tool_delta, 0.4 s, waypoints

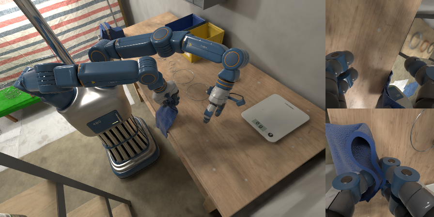R -37 535 438, 28 95 15, 84 -32 45, 0, tips 0 -12 116, 16 7 119, -16 7 119. L 119 536 354, -35 85 -40, -49 -53 -69, 69, tips 0 47 116, 15 -45 117, -15 -45 117. Camera 642, -12 80 59, 99 14 0

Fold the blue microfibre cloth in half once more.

R501534512489499500500t500512492i499491495m501491495 L500500500500500500501t500500500i500500500m500500500
